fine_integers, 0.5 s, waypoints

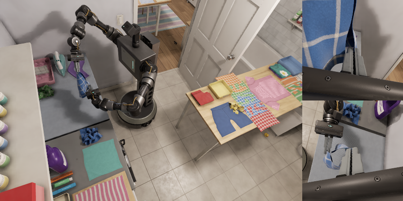R 583 -17 1232, 33 54 -77, 88 12 46, 2. L 540 9 1031, -17 -98 -12, -98 17 -2, 2. Base. Camera 796 997 2238, -41 -39 -83, -78 62 9
58323,-1747,123229,-17658,-22957,-10295,167,53959,920,103144,11526,-13970,10392,170,0,0,0

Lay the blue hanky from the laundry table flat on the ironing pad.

58210,-3286,123012,-22069,-18971,-9480,278,55022,3355,104433,12431,-15085,10295,280,-16,0,-4
